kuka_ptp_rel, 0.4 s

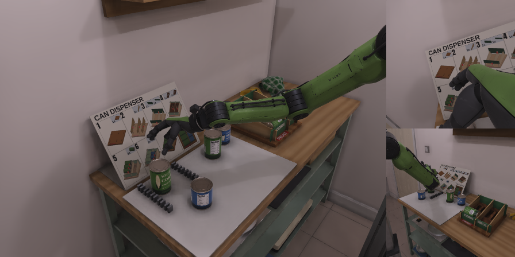R joints 14 40 81 -49 111, 612 -526 1009, 78 7 -62, 9 -100 0, 92, tips 15 -7 125, 23 100 126, 6 101 126, -10 40 66. Torso joints 807. Base. Camera 839 242 1541, -36 -78 -52, -90 44 -2

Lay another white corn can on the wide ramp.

PTP_REL {A1 0.20, A2 0.13, A3 0.36, A4 -0.52, A5 -0.04}
GRIP(92.4)
SET_torso({t1 -28.3})
